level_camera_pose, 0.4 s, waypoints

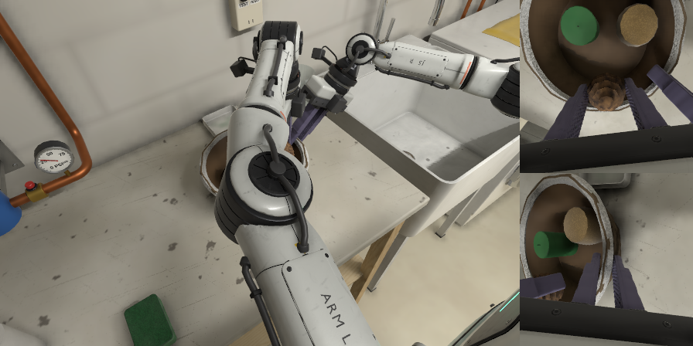R 53 554 573, -56 81 -19, 69 58 44, 19. L 18 507 483, 0 100 0, 31 0 95, 57. Camera 632, -4 76 64, 100 6 0
R513639393444581481569558544019 L505627371500600500531500595057

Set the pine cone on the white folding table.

R513638393444581481569558544017 L512622365500600500531500595054
